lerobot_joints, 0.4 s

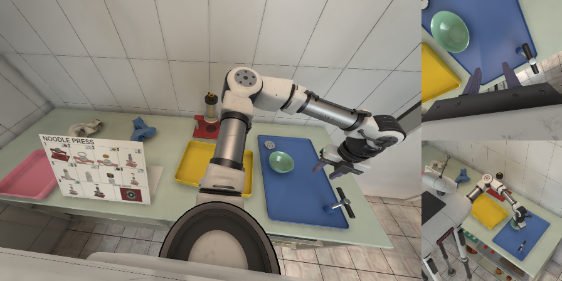R joints 0 108 96 107 -106 -80 -83, 532 -385 993, 0 0 -100, -36 -93 0, 46. Torso joints 685. Base. Camera 247 8 1472, 63 7 -77, 11 -99 0
{"j1.pos": -0.4, "j2.pos": 108.1, "j3.pos": 96.1, "j4.pos": 106.7, "j5.pos": -105.7, "j6.pos": -79.5, "j7.pos": -82.7, "grip.pos": 42, "t1.pos": 685.3, "forward.pos": 0.0, "left.pos": 0.0, "turn_left.pos": 0.0}

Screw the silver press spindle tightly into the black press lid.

{"j1.pos": 15.6, "j2.pos": 106.8, "j3.pos": 100.6, "j4.pos": 99.2, "j5.pos": -105.2, "j6.pos": -77.2, "j7.pos": -108.9, "grip.pos": 42, "t1.pos": 686.0, "forward.pos": 0.0, "left.pos": 0.0, "turn_left.pos": 0.0}
